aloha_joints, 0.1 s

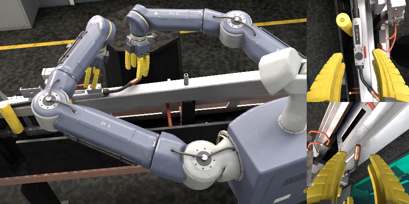R joints 104 -19 -102 44 -91 98 101, 616 261 1135, -6 17 -98, -94 -34 0, 55. L joints 105 54 -96 97 -148 133 66, 609 453 1163, 8 34 -94, 97 -25 0, 70. Camera -341 451 2008, 65 -17 -74, -32 -95 -6
[1.837, 0.948, -1.668, 1.685, -2.576, 2.319, 1.146, 0.64, 1.815, -0.326, -1.778, 0.773, -1.585, 1.706, 1.764, 0.50]

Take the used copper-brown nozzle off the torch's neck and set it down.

[1.828, 0.949, -1.665, 1.687, -2.577, 2.313, 1.152, 0.59, 1.810, -0.330, -1.780, 0.766, -1.586, 1.704, 1.761, 0.47]
